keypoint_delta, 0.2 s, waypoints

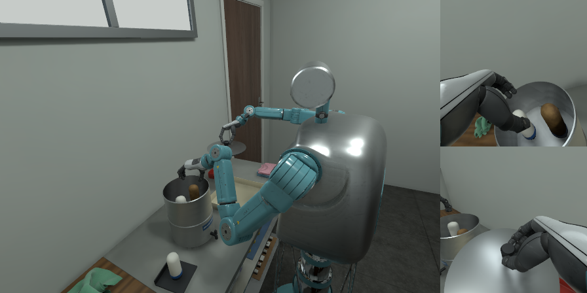R -5 480 1132, -23 80 -56, -96 -9 26, 22, tips 15 27 125, 21 67 125, 4 61 125. L -173 513 825, -24 93 27, 95 28 -11, 58, tips 15 -10 125, 21 -83 125, 4 -83 125. Base. Camera 851, -4 41 91, 100 9 0

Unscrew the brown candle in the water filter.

R500499500486499503515501496t502510497i500495498m500497499 L486509526516502474525516492t500500500i500500500m500499500
